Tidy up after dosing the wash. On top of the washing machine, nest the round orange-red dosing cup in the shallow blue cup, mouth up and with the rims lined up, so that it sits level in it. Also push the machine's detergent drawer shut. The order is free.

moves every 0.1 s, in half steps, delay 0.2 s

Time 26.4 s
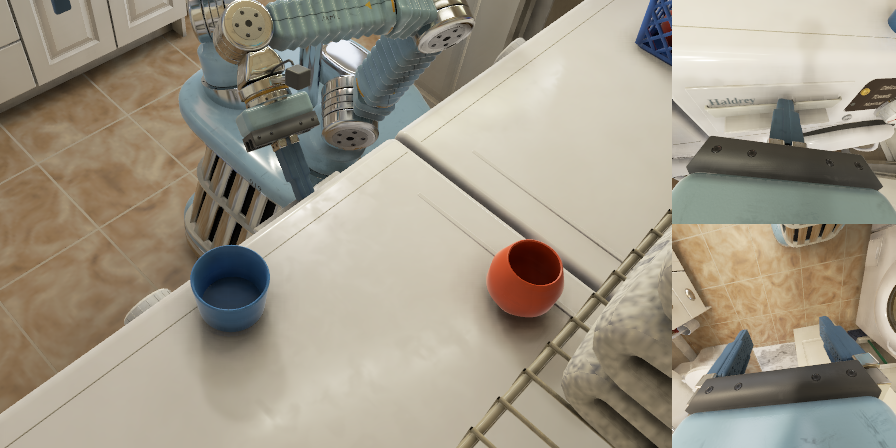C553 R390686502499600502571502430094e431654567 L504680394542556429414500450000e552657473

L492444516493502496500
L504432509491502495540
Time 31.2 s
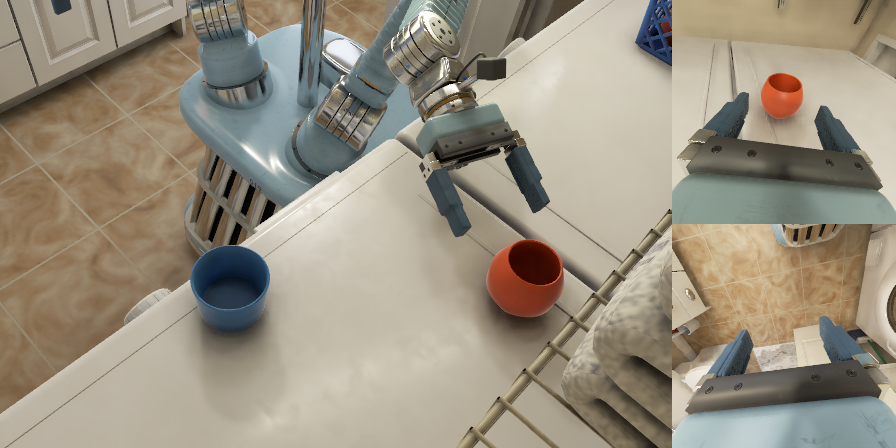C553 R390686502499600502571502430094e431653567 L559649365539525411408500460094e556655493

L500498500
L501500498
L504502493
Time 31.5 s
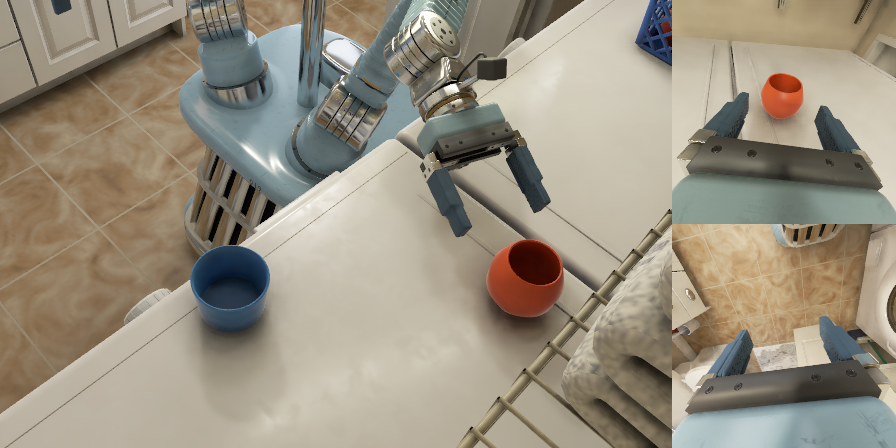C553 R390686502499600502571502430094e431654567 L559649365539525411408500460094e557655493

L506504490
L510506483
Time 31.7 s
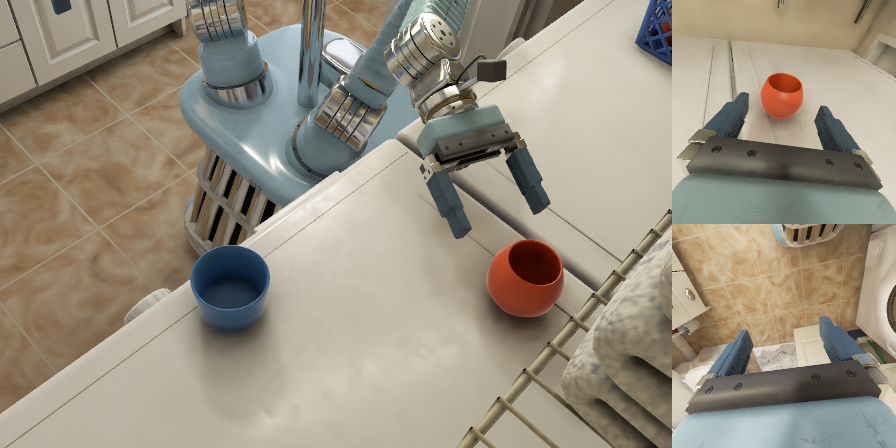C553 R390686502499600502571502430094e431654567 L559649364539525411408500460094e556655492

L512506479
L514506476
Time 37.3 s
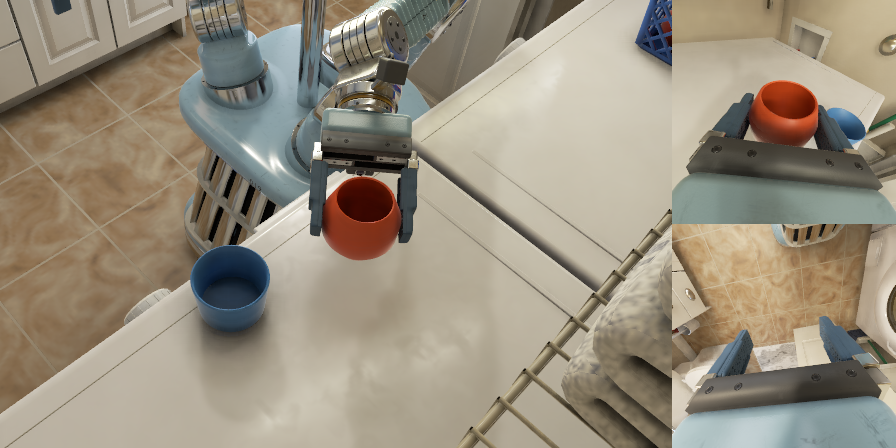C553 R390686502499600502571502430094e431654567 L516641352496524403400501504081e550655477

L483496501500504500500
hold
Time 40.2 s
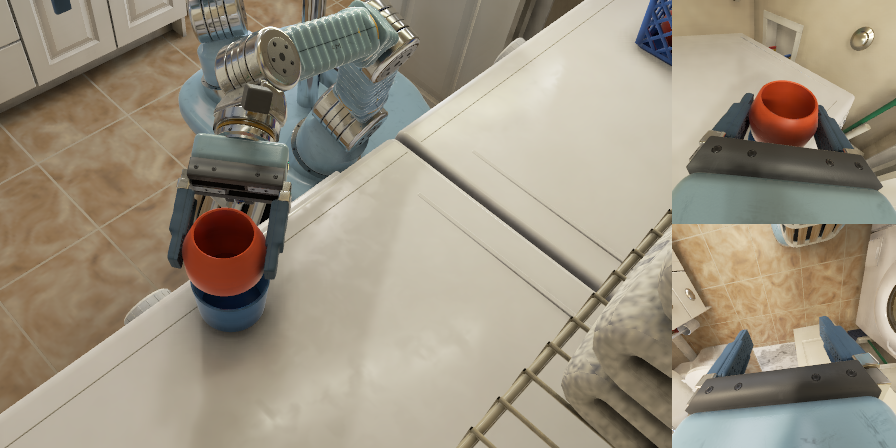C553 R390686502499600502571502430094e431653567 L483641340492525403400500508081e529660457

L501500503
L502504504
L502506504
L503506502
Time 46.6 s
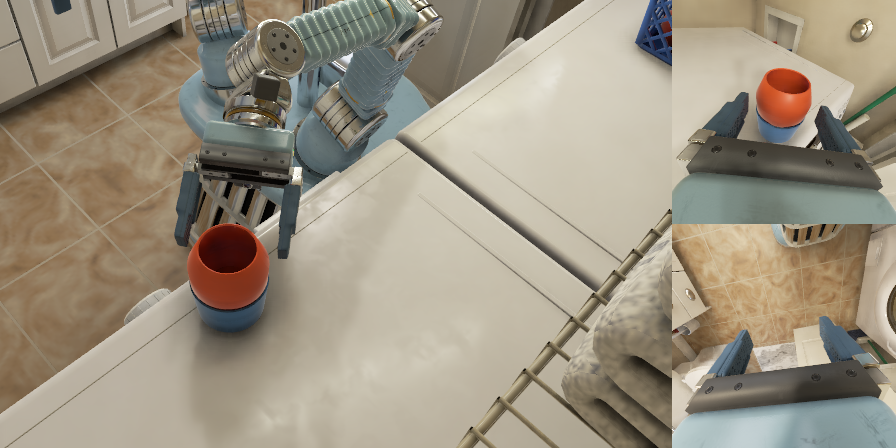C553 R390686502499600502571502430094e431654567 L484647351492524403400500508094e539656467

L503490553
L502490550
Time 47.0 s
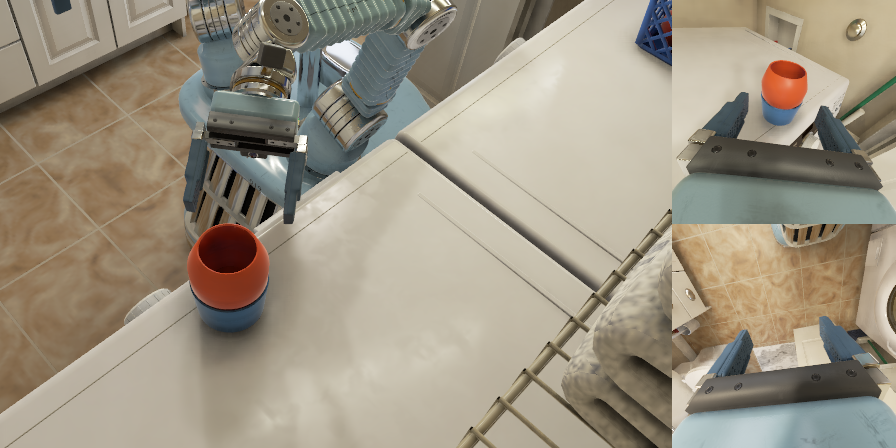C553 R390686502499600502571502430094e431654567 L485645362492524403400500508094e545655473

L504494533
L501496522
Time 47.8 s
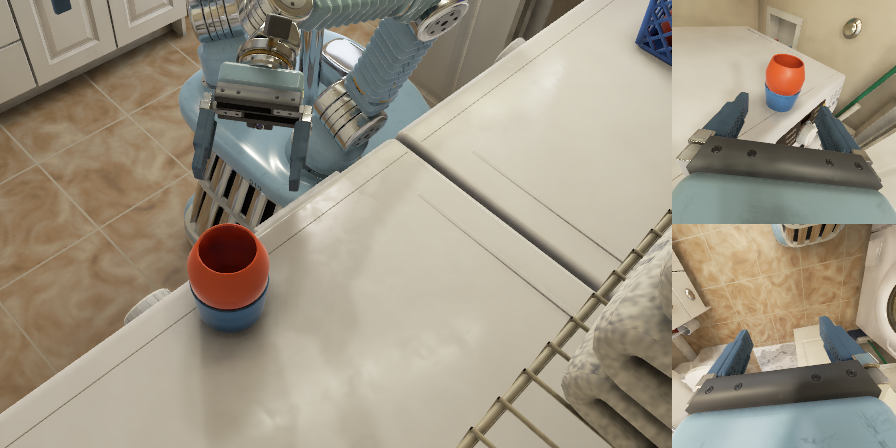C553 R390686502499600502571502430094e431654567 L486644371492525403400500508094e549655478

L501496503
hold
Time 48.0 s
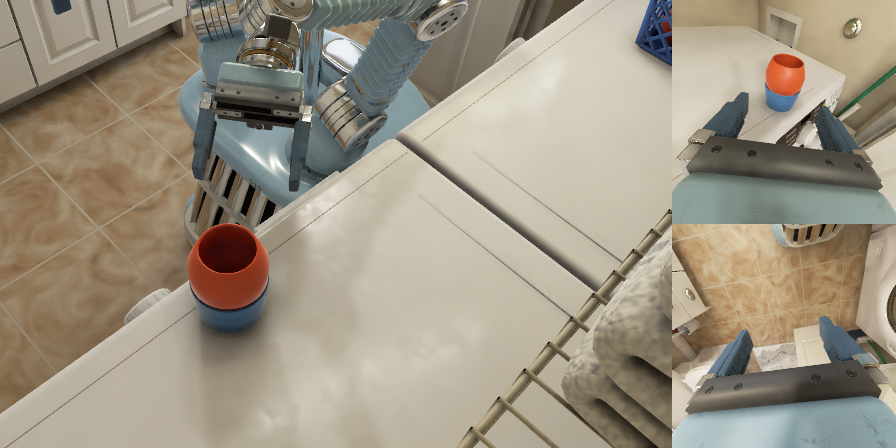C553 R390686502499600502571502430094e431654567 L486644371492525403400500508094e549655478

hold
hold
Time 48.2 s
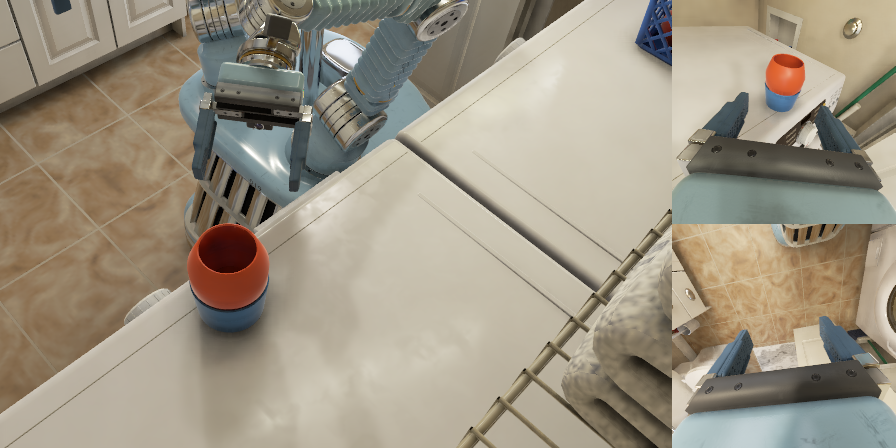C553 R390686502499600502571502430094e431654567 L486644371492525403400500508094e549655478

hold
hold
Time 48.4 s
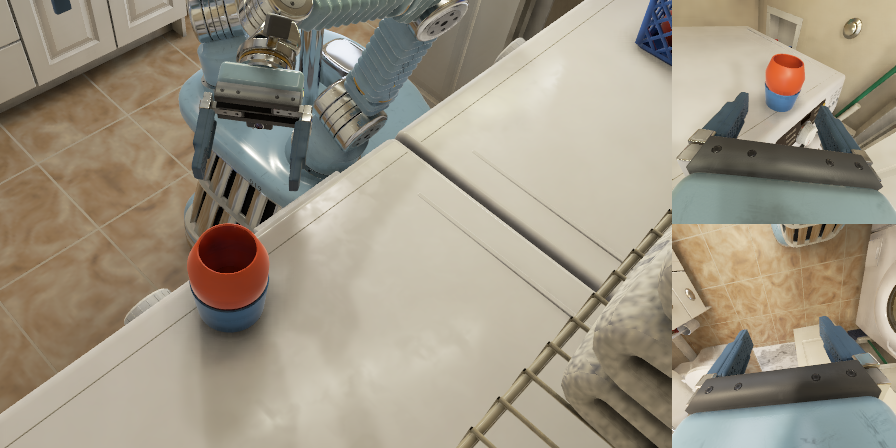C553 R390686502499600502571502430094e431654567 L486644371492525403400500508094e549655478

done
